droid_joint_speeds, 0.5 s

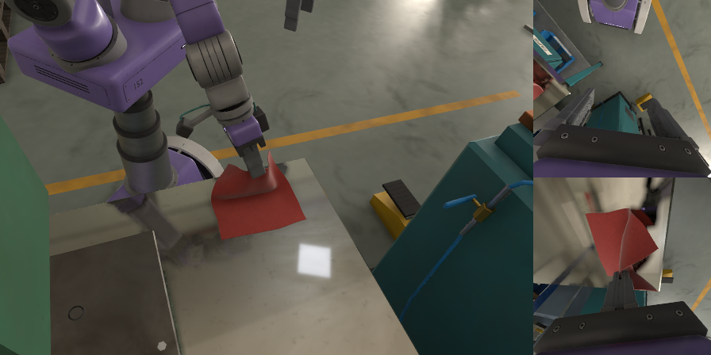R joints -26 39 -42 115 -135 -13 83, 501 -229 92, 37 2 -93, -68 69 -26, 2. L joints -19 22 -8 106 -20 58 23, 429 135 219, 0 0 -100, 0 100 0, 94. Torso joints 271. Camera 656 -646 607, -19 61 -77, 91 41 10

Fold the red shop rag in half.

[0.46, 0.36, -0.01, -0.86, -0.15, -1.11, 0.26, 1.00, 0.00, 0.00, 0.00, 0.00, 0.00, 0.00, 0.00, 0.00, 0.001]
